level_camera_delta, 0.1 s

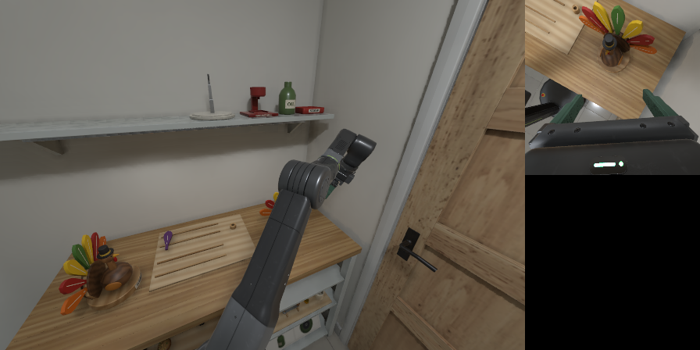R 296 389 677, -32 92 21, 56 1 83, 110. Base. Camera 1569, 0 42 91, 100 0 0

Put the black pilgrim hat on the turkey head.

done
